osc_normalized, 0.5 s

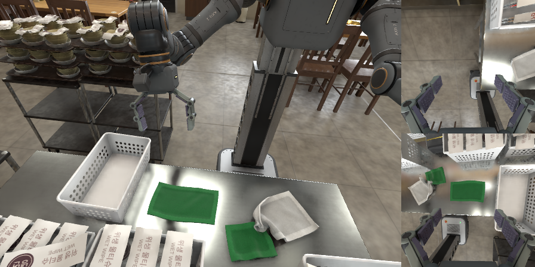R 551 -389 239, 27 17 -95, -4 -98 -19, 106. L 641 216 168, 0 0 -100, 0 -100 0, 106. Camera 932 -289 570, -75 -4 -66, -10 99 6

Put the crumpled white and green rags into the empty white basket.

[0.444, 0.611, -0.637, -0.076, 0.033, 0.246, -1.00, 0.000, 0.003, 0.000, 0.000, 0.000, 0.000, -1.00]
